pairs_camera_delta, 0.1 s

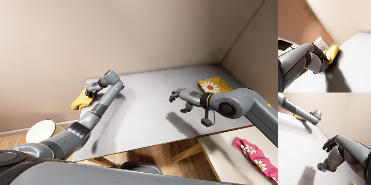R 191 61 519, -12 49 86, -58 -74 34, 52, tips 17 12 123, 27 81 125, 6 81 124, -16 82 121. L -322 10 743, -28 63 72, 95 7 31, 0, tips 16 -42 121, 24 -57 124, 6 -59 124, -13 -55 121. Base. Camera 1407, 0 -63 -78

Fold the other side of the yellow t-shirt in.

R: position x=+1 y=+0 z=+0 grip=+1 thumb thumb_x=+0 thumb_y=+0 thumb_z=+0 index index_x=+0 index_y=+0 index_z=+0 middle middle_x=+0 middle_y=+0 middle_z=+1 ring ring_x=+0 ring_y=+0 ring_z=+0 | L: position x=+17 y=-1 z=+3 rotation rx=+0.0 ry=-0.1 rz=+0.0 thumb thumb_x=+2 thumb_y=-8 thumb_z=-3 index index_x=+0 index_y=+6 index_z=-2 middle middle_x=+0 middle_y=+3 middle_z=-1 ring ring_x=+0 ring_y=+0 ring_z=+1
